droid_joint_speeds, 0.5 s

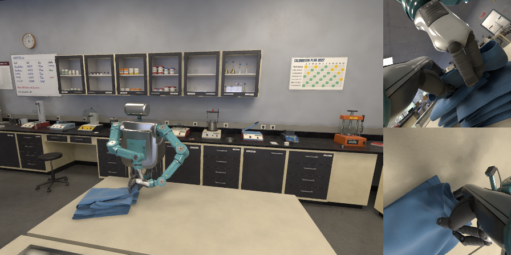R joints 72 -21 -92 58 53 -78 -47, 438 141 97, 59 -42 -70, -34 65 -68, 35, tips 15 22 124, 21 72 125, 4 72 125. L joints 59 53 -100 83 37 40 21, 492 165 96, 42 -63 -66, -31 59 -75, 0, tips 16 -37 125, 22 -51 126, 5 -49 125. Torso joints 357. Base. Camera 1535 862 778, -96 -23 -18, -24 97 1

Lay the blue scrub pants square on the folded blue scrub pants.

[-0.02, 0.09, 0.06, 0.14, 0.03, 0.02, 0.05, 0.65, -0.001, 0.004, 0.000, 0.000, -0.005, 0.000, 0.000, 0.000, 0.000, 0.00, 0.00, 0.00, 0.00, 0.00, 0.00, 0.00, 1.00, 0.000, 0.000, 0.000, 0.000, 0.000, 0.000, 0.000, 0.000, 0.000, 0.000, 0.000, 0.000, 0.000]
